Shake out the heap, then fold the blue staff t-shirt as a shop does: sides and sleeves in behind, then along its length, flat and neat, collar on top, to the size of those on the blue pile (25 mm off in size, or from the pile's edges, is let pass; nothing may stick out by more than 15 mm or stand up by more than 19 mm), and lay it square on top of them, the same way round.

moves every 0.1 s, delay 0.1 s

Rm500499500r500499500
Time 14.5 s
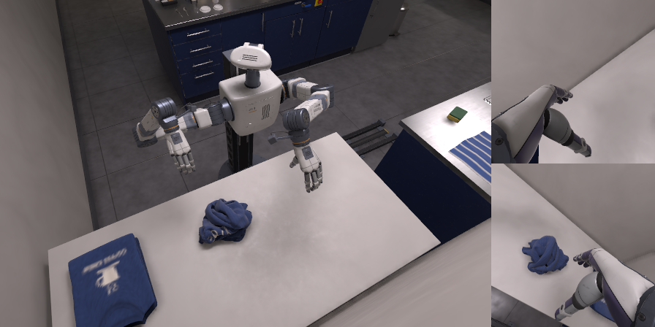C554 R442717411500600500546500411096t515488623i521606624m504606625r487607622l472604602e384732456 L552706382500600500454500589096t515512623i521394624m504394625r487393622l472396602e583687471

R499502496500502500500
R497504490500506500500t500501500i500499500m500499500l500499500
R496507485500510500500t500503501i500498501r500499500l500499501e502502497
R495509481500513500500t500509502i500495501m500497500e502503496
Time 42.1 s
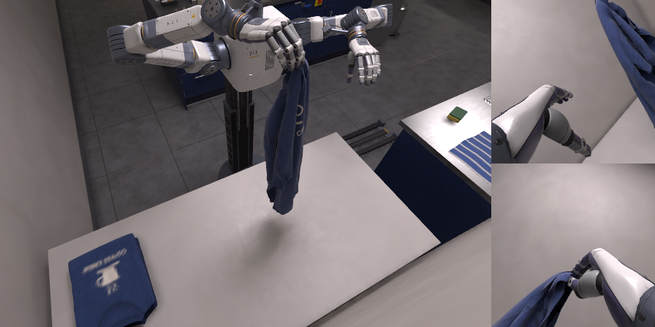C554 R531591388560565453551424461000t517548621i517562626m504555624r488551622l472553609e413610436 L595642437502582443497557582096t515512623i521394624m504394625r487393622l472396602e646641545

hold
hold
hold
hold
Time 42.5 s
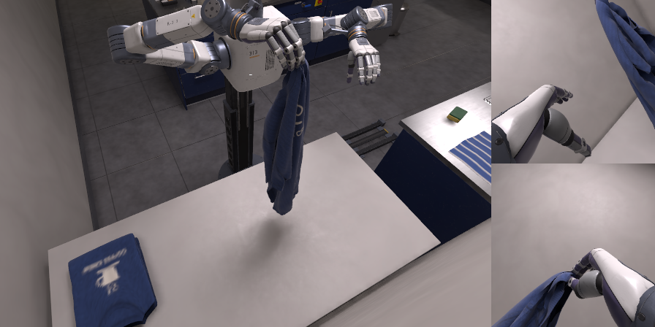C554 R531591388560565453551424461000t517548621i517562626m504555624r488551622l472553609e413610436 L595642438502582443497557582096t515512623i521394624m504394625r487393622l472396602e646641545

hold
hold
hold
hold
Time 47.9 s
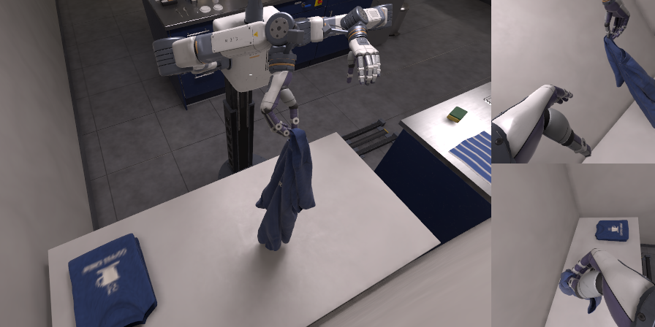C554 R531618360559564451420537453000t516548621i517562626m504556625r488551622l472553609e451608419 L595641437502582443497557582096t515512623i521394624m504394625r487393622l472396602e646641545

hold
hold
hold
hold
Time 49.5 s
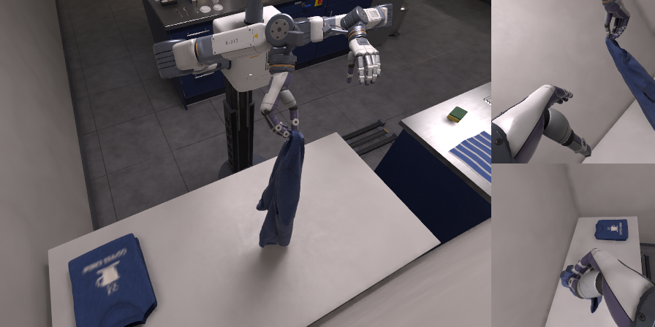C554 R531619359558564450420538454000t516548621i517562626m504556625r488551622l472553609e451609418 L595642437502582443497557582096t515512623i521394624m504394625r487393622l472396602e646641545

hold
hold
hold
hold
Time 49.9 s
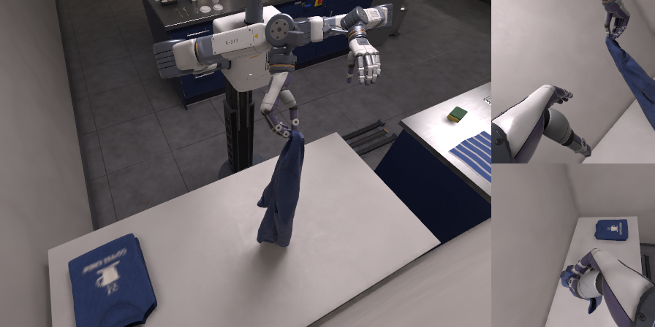C554 R531619359558564450420538454000t516548621i517562626m504556625r488551622l472553609e451609418 L595642437502582443497557582096t515512623i521394624m504394625r487393622l472396602e646641545

hold
hold
hold
hold
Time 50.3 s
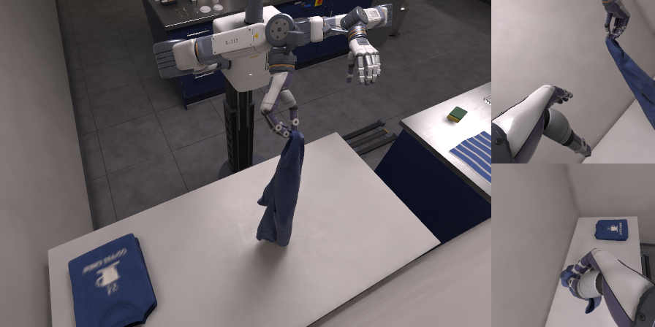C554 R531619359558564450420538454000t516548621i517562626m504556625r488551622l472553609e451609418 L595642437502582443497557582096t515512623i521394624m504394625r487393622l472396602e646641545

hold
hold
hold
hold
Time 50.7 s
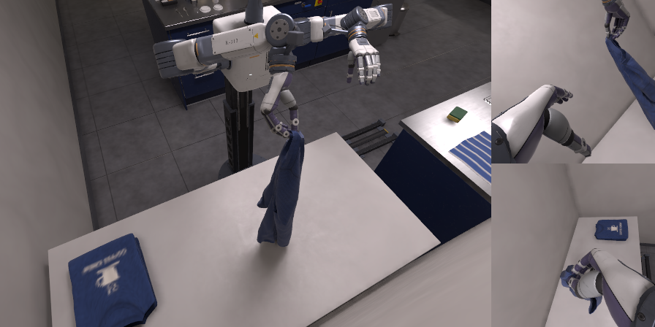C554 R531619359558564450420538454000t516548621i517562626m504556625r488551622l472553609e451609418 L595642437502582443497557582096t515512623i521394624m504394625r487393622l472396602e646641545

hold
hold
hold
hold
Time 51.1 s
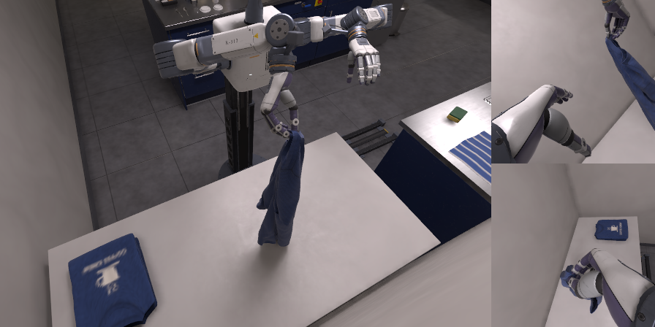C554 R531619359558564450420538454000t516548621i517562626m504556625r488551622l472553609e451609418 L595642437502582443497557582096t515512623i521394624m504394625r487393622l472396602e646641545

hold
hold
hold
hold
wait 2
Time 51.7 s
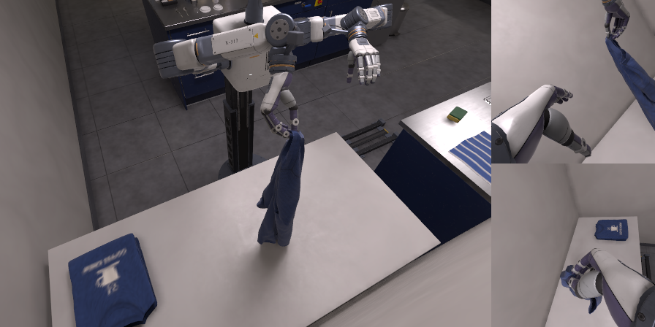C554 R531619359558564450420538454000t516548621i517562626m504556625r488551622l472553609e451609418 L595642437502582443497557582096t515512623i521394624m504394625r487393622l472396602e646641545

hold
hold
hold
hold
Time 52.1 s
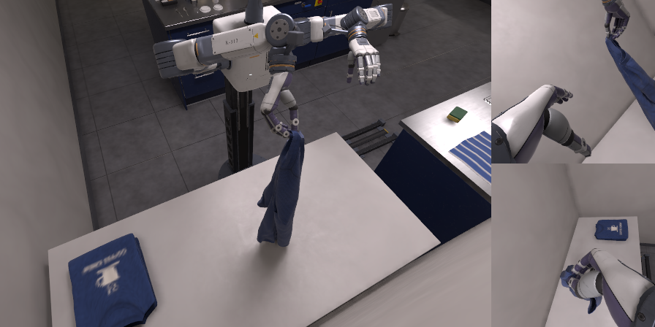C554 R531619359558564450420538454000t516548621i517562626m504556625r488551622l472553609e451609418 L595642437502582443497557582096t515512623i521394624m504394625r487393622l472396602e646641545

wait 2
L499500500
L496501500500501503500
L492502499501502506500
L488504499502503509500
L483505498502504513500
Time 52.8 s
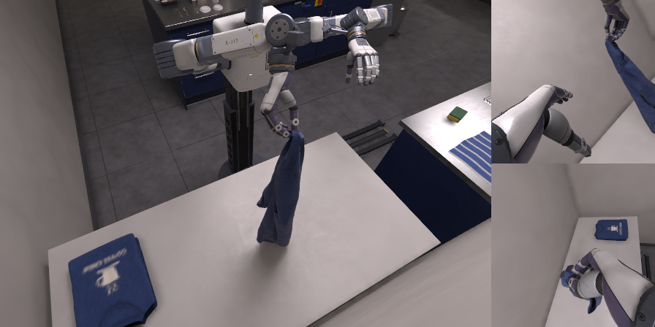C554 R531619359558564450420538454000t516548621i517562626m504556625r488551622l472553609e451609418 L593642437498582443496557582096t515512623i521394624m504394625r487393622l472396602e646641545

L478505498503504517500
L474505499504505520500e500500494
L470505500506506524500e500501493
L467504500507507527500e500501492
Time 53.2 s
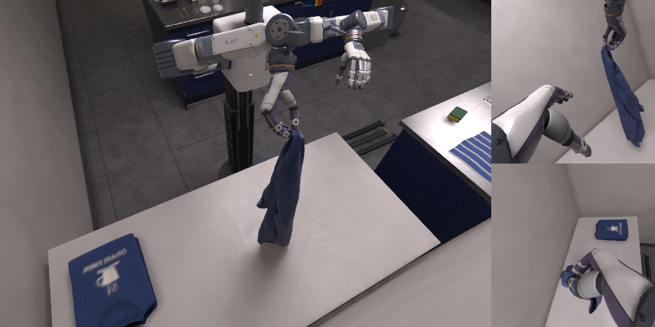C554 R531619359558564450420538454000t516548621i517562626m504556625r488551622l472553609e451609418 L584644437477582447488552585096t515512623i521394624m504394625r487393622l472396602e646642542

L464502501509507531500e500503489
L462499502511506534500e500504487
L461496504513506538500e500506487
L462493504516506541500e500504488
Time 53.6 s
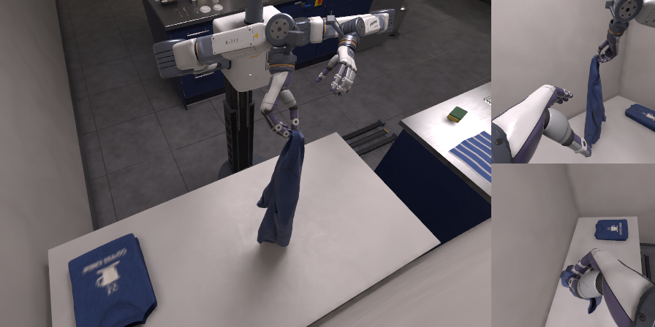C554 R531619359558564450420538454000t516548621i517562626m504556625r488551622l472553609e451609418 L568644437440569460478534591096t515512623i521394624m504394625r487393622l472396602e646643538

L464489504519506544500e500505487
L466485504521506546500e498507483
L471481502524506549500e499509484
L476478499527506551500e499510483
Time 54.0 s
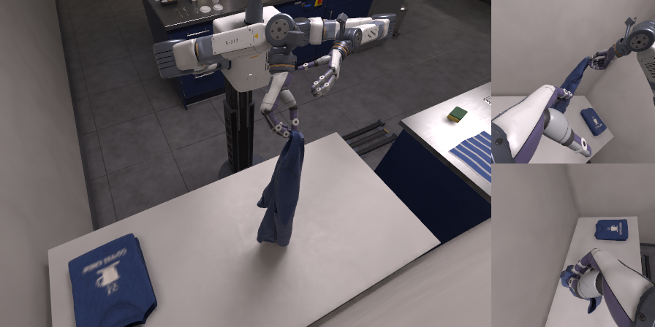C554 R531619359558564450420538454000t516548621i517562626m504556625r488551622l472553609e451609418 L552639439407529478476496597096t515512623i521394624m504394625r487393622l472396602e646645532

L483477496531506553500e499510484
L489477492533506553500e497509482
L495479488535505553500e497510482
L500483485535506552500
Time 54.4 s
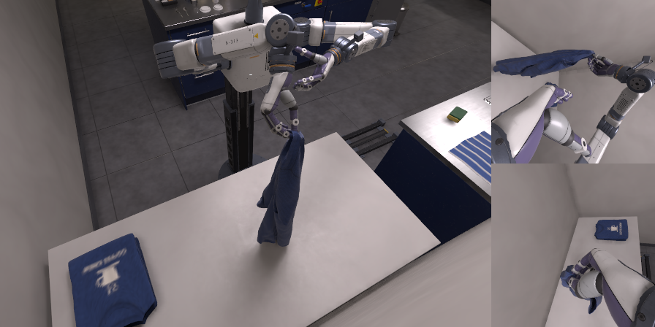C554 R531619359558564450420538454000t516548621i517562626m504556625r488551622l472553609e451609418 L544627438408464484505449586096t515512623i521394624m504394625r487393622l472396602e645648525

L504487483535507551500
Re499500500 L506493480535507550500e495507483
L507497480535508548500e495504484
L506502480534510547500e494505483
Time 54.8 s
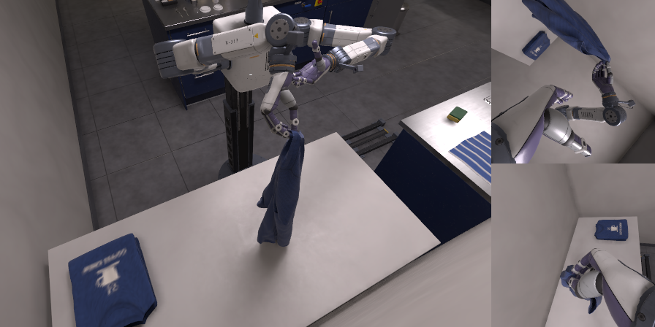C554 R531619359558564450420538454000t516548621i517562626m504556625r488551622l472553609e451609418 L547620430449423462555437554096t515512623i521394624m504394625r487393622l472396602e644652518

L505506480533511547500e494507482
L505510480533511547500e493506482
L505513481532511547500e493505483
L504517482531511547500e493505484
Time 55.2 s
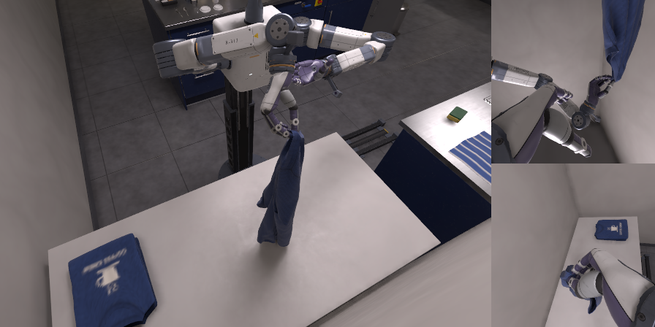C554 R531619359558564450420538454000t516548621i517562626m504556625r488551622l472553609e451609418 L552622420494429430594472520096t515512623i521394624m504394625r487393622l472396602e641655511

L502520483529510547500e491506482
L501522484528510547500e490506482
L500525485527509547500e492505484
L500525486525508547500e491506484
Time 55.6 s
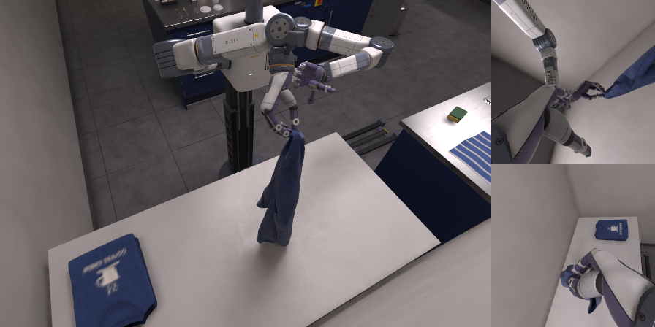C554 R531619359558564450420538454000t516548621i517562626m504556625r488551622l472553609e451609418 L554631412518468407594533506096t515512623i521394624m504394625r487393622l472396602e638657504

L499526488523507547500e490507484
L498527490522505546500e490506484
L498527492520504545500e490505485
L498526493518502544500e491506486
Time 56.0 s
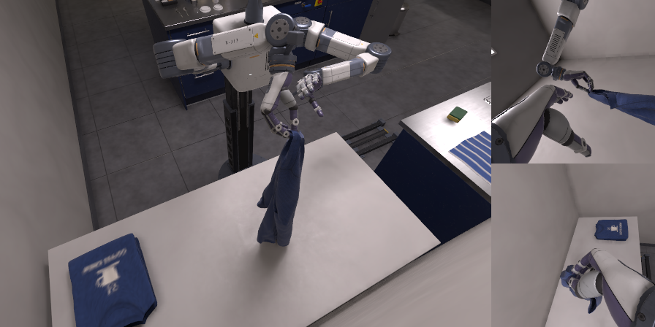C554 R531619359558564450420538454000t516548621i517562626m504556625r488551622l472553609e451609418 L554643407515511402556581517096t515512623i521394624m504394625r487393622l472396602e635659497

L499526495516501542500e489507487
L499526496514499541500e490506487
L500526498513497539500e491505488
L499524499512496537500e491505488
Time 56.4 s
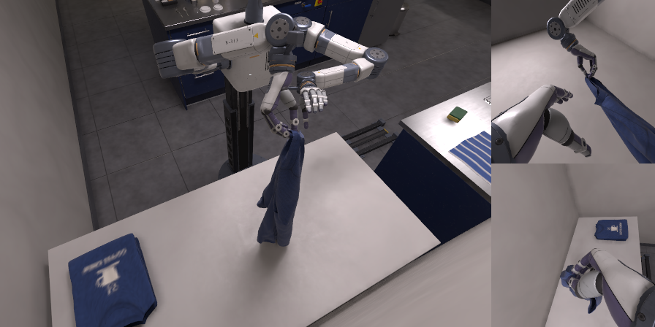C554 R531619359558564450420538454000t516548621i517562626m504556625r488551622l472553609e451609418 L553655405498536407502593536096t515512623i521394624m504394625r487393622l472396602e631662492

L500522500510495534500e491504489
L501522500508494532500e489506489
L501521501507493530500e491505490
L502520503506493528500e491503491
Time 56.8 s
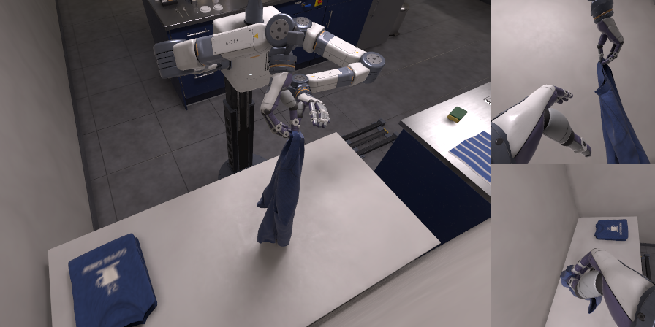C554 R531619359558564450420538454000t516548621i517562626m504556625r488551622l472553609e451609418 L552665404483544412457577546096t515512623i521394624m504394625r487393622l472396602e627664488

L502517503505493525500e492503492
L502515504504492522500e492504492
L502514504504492519500e492502492
L502514504503493517500e494502494
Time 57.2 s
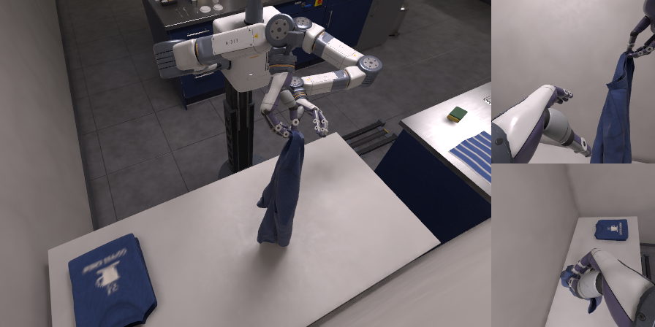C554 R531619359558564450420538454000t516548621i517562626m504556625r488551622l472553609e451609418 L553672406476542412428553545096t515512623i521394624m504394625r487393622l472396602e624666485

L503512504502493515500e494503495
L502510504502494513500e495504496
L502508503502495510500e495501496
L502507503501496508500e496501497
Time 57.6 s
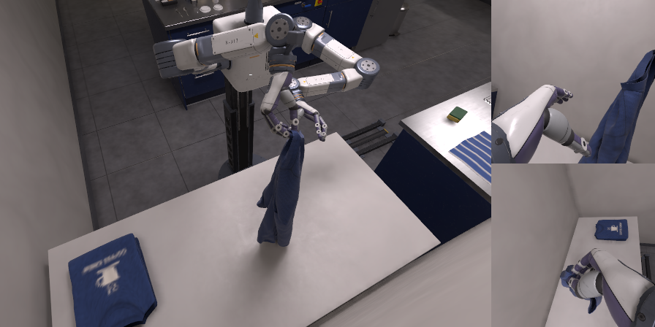C554 R531619359558564450420538454000t516548621i517562626m504556625r488551622l472553609e451609418 L554677407476539411414534538096t515512623i521394624m504394625r487393622l472396602e622667482

L502505502500496507500e496501497
L500504502500497505500e499501498
L500502501
hold
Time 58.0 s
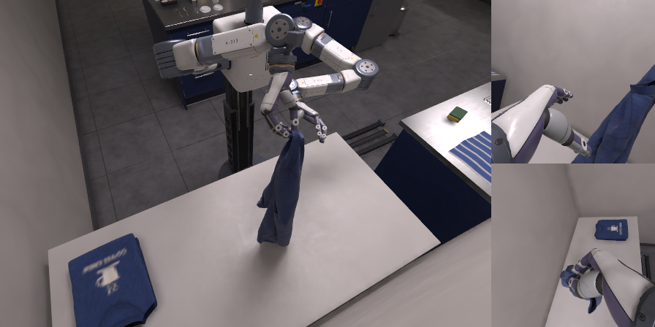C554 R531619359558564450420538454000t516548621i517562626m504556625r488551622l472553609e451609418 L554679408477537410409525534096t515512623i521394624m504394625r487393622l472396602e621668481

hold
hold
L493496497501500500500t500497501i500502501m500501500r500502500l500501501e492507495
L485492493501499500500t500492502i500504501m500502500r500504500l500502501e484513489
L479490489501498499500t500495501i500502501r500503500l500502501e476516484
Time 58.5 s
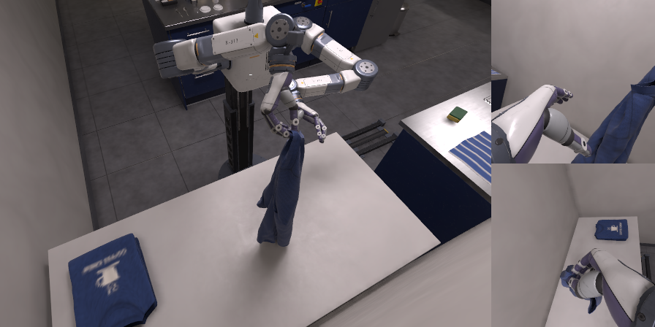C554 R531619359558564450420538454000t516548621i517562626m504556625r488551622l472553609e451609418 L553679408477538410409524533096t515511623i521395624m504394625r487394622l472396602e620669481

L477489487501497498500t500487503i500507502m500506500r500504500l500503502e472515482
L476490485501497498500t500499500i500502500m500501500l500502501e471508481
L476492484501497499500t500493501i500505501m500502500r500505500l500504502e472500481
L476493483501497499500t500502500i500499500m500502500r500503500e471495481
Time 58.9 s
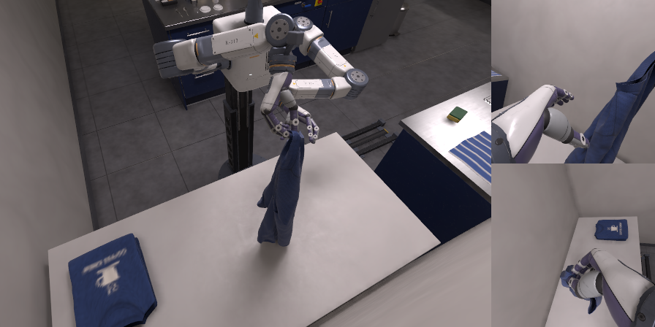C554 R531619359558564450420538454000t516548621i517562626m504556625r488551622l472553609e451609418 L545675403481540410408525531086t515501626i521402626m504398625r488399622l472399604e609674473

L477494483501497498500t500489501i500506501m500506500r500504500l500503502e472495483
L479496482501497498500t500502498i500502499r500503500l501500500e473494485
L480498482501497498500t500504498m500505500r500504500l500502501
L483499481t500505498i500499499m500504500l500502501
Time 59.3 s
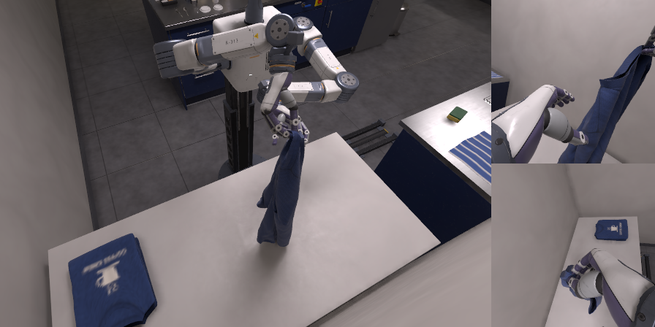C554 R531619359558564450419538454000t516548621i517562626m504556625r488551622l472553609e451609418 L536673395485541410408527527076t515495626i521406627m504403625r488404622l472403606e598672466

L486501481501499499500i500499500m500501500r500502500l500502501
L490505479t500490501i500505501m500502500
L493509478t500498500i500504500m500502500r500501500
L497511476t500495500i500502500l500501500e490501497
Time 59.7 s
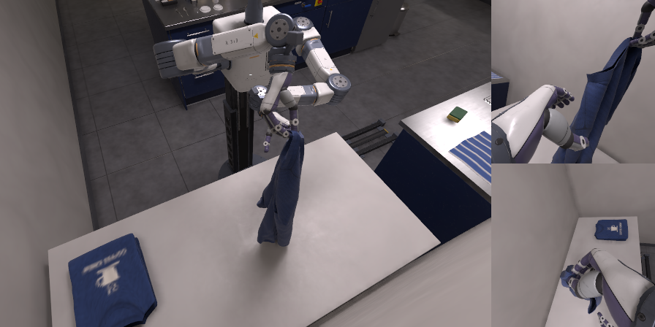C554 R531619359558564450420538454000t516548621i517562626m504556625r488551622l472553609e451609418 L530673387488543410407528526078t515498625i521405626m504406625r488406622l472405607e589671463

L499512477t500503499i500500499r500501500e493500498
L500512480t500498500m500502500
L500511484t500503500m500501500l500501501
L500507490l500502501
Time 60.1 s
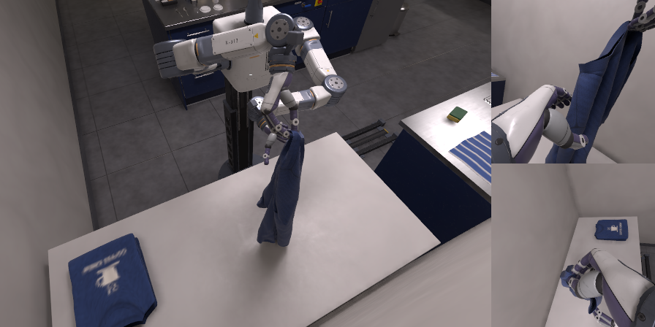C554 R531619359558564450420538454000t516548621i517562626m504556625r488551622l472553609e451609418 L530678378488543410407528526073t515496624i521408625m504408625r488407621l472406607e586672462

Lm500499500l500501501
L501500500l500499500
hold
hold
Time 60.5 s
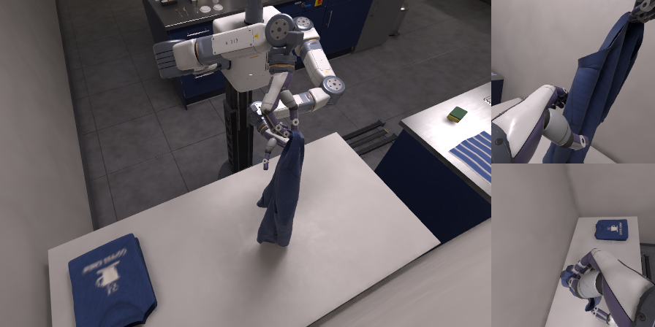C554 R531619359558564450420538454000t516548621i517562626m504556625r488551622l472553609e451609418 L530680375488543410408528526075t515498625i521408625m504408625r488407621l472407608e585673462

hold
hold
L499501498t500497500i500503500m500503500r500503500l500502501
L499502496t500494500i500505500m500502500r500506500l500505502
L499502495t500497500i500505500m500504500r500504500l500503501
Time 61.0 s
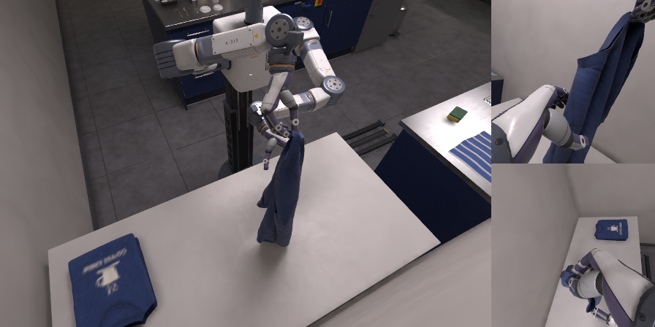C554 R531619359558564450420538454000t516548621i517562626m504556625r488551622l472553609e451609418 L530680375488543410408528526074t515498625i521409625m504409625r488408621l472407608e585673462

L499502495t500497500i500506500m500505500r500505500l500505501
L499502495t500497500i500505500m500505500r500505500l500504500
L499503495m500505500l500501499
Lt500496500
